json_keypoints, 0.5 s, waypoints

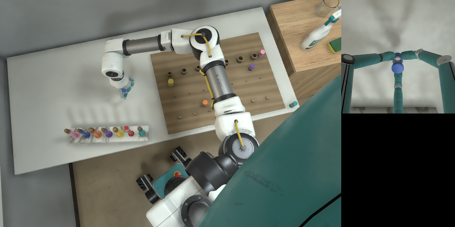R 560 -84 46, 0 0 -100, -92 -40 0, 13, tips 0 -12 198, 10 6 199, -13 8 199. Base. Camera 91 1 1212, 20 -16 -97, -62 -79 0
{"arm": {"points": [559.7, -84.6, 165.6, 575.2, -77.5, 45.6, 544.8, -90.8, 45.5], "thumb": [0.0, -12.4, 198.5], "index": [10.2, 5.6, 198.9], "middle": [-12.8, 7.6, 199.1]}, "base": [0.0, 0.0, 0.000]}

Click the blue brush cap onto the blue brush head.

{"arm": {"points": [560.9, -80.6, 249.9, 570.7, -75.7, 129.9, 551.4, -84.2, 129.9], "thumb": [0.0, -4.2, 195.8], "index": [-2.8, -0.4, 193.9], "middle": [0.2, -1.4, 193.1]}, "base": [0.0, 0.2, 0.000]}
